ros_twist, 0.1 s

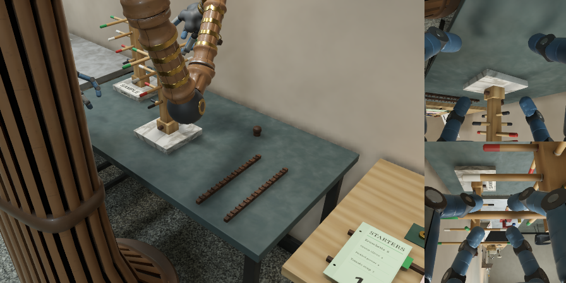R 572 -8 1132, 10 61 -79, -60 67 44, 52, tips 0 -36 178, 36 0 178, 0 36 179, -36 0 179. L 333 323 881, 24 -49 -84, 37 84 -39, 120, tips 0 70 179, 70 0 179, 0 -70 179, -69 0 179. Camera -573 -857 1657, 70 44 -56, 53 -84 1

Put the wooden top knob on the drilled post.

right_twist: {linear: {x: 0.005, y: -0.008, z: 0.020}, angular: {x: 0.00, y: 0.00, z: 0.00}}
right_gripper: {position: 0.052}
right_thumb: {thumb_x: 0.000, thumb_y: 0.000, thumb_z: 0.000}
right_index: {index_x: 0.000, index_y: 0.000, index_z: 0.000}
right_middle: {middle_x: 0.000, middle_y: 0.000, middle_z: 0.000}
right_ring: {ring_x: 0.000, ring_y: 0.000, ring_z: 0.000}
left_twist: {linear: {x: 0.000, y: 0.000, z: 0.000}, angular: {x: 0.00, y: 0.00, z: 0.00}}
left_gripper: {position: 0.120}
left_thumb: {thumb_x: 0.000, thumb_y: 0.000, thumb_z: 0.000}
left_index: {index_x: 0.000, index_y: 0.000, index_z: 0.000}
left_middle: {middle_x: 0.000, middle_y: 0.000, middle_z: 0.000}
left_ring: {ring_x: 0.000, ring_y: 0.000, ring_z: 0.000}
